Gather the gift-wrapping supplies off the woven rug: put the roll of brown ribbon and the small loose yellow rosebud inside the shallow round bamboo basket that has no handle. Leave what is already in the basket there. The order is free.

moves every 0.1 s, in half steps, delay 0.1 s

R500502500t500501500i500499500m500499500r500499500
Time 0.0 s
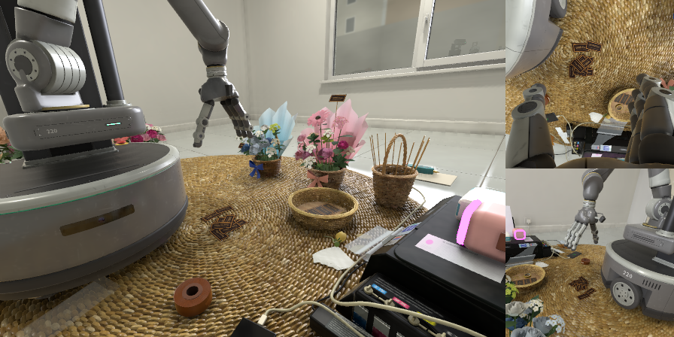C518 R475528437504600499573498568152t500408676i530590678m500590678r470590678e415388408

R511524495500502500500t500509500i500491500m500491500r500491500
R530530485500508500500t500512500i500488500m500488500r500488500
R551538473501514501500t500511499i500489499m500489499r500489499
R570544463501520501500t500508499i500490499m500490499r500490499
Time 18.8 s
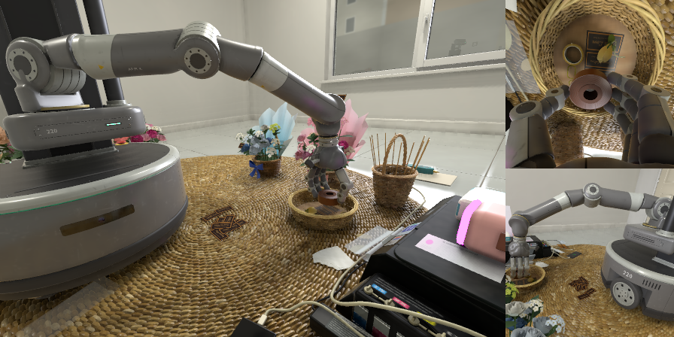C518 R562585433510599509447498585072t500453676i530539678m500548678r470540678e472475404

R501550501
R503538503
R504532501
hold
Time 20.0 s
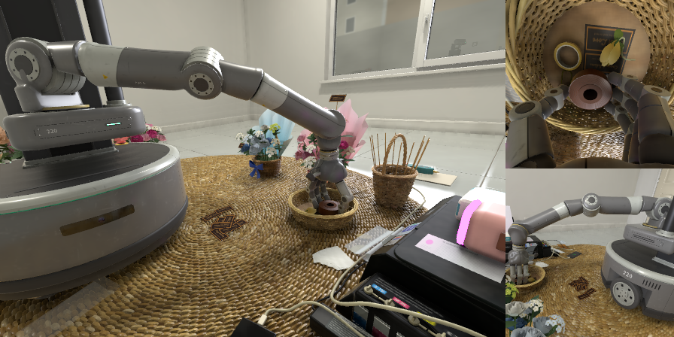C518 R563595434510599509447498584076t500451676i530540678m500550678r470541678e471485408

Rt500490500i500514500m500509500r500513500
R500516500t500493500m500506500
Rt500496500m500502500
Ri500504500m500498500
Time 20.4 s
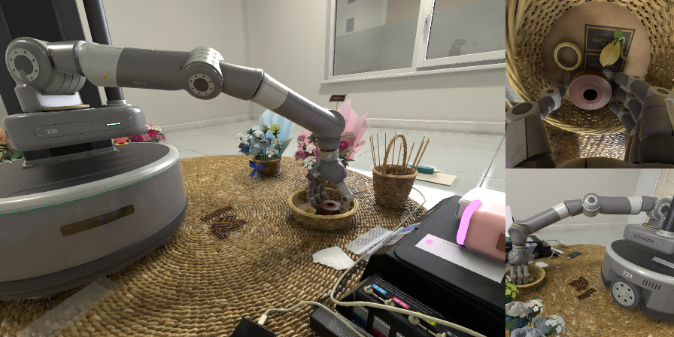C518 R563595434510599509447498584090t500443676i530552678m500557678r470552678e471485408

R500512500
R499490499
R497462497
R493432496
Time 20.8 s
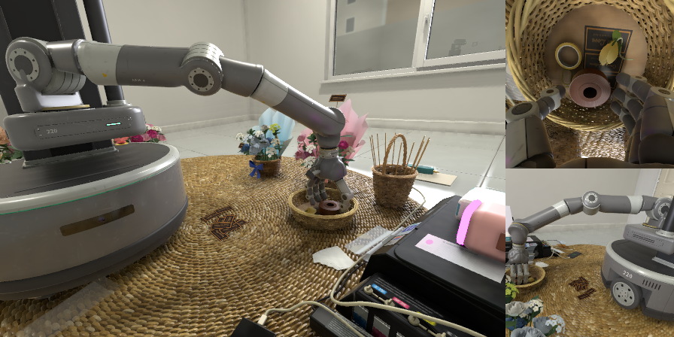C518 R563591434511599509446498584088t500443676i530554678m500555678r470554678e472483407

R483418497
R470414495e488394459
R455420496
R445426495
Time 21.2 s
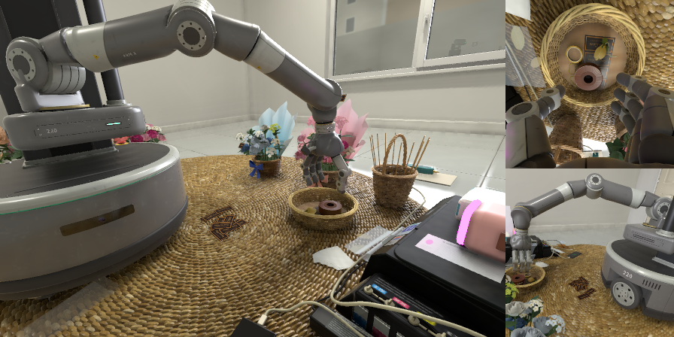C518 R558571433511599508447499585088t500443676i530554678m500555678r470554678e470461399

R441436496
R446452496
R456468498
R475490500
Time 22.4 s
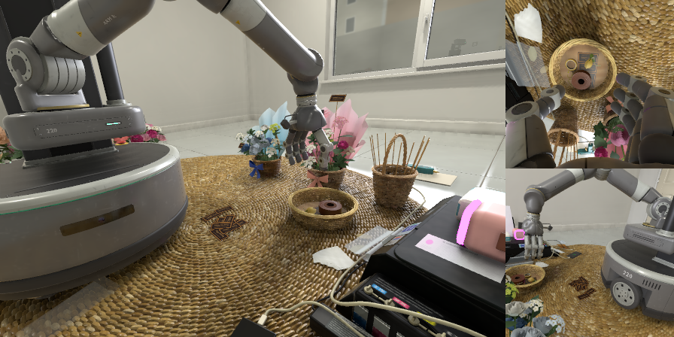C518 R544553432510599509446498584088t500443676i530554678m500555678r470554678e462436391

hold
hold
hold
hold
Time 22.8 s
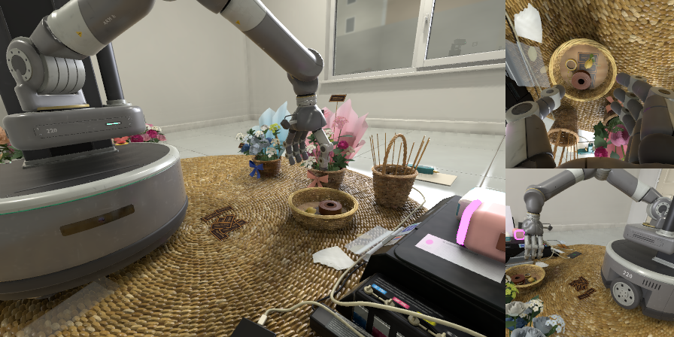C518 R544553432510599509447498584088t500443676i530554678m500555678r470554678e462436391

done
